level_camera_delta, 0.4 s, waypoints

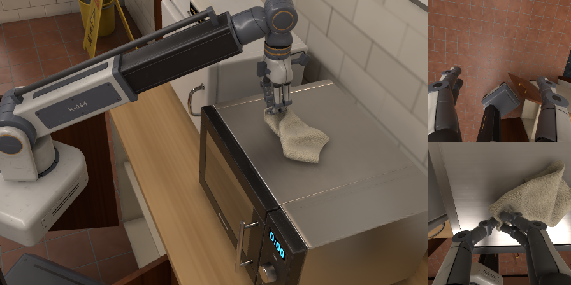R 169 737 972, 5 100 0, 41 -2 -91, 2, tips 0 -11 146, 12 8 145, -12 7 145. L -1026 757 1608, -9 98 18, 89 0 45, 126, tips 0 74 145, 12 -73 147, -12 -73 146. Camera 1982, 3 66 75, 100 -4 0

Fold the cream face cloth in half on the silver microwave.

R507443486500500491498t500508497i500492496m500492496 L500500500
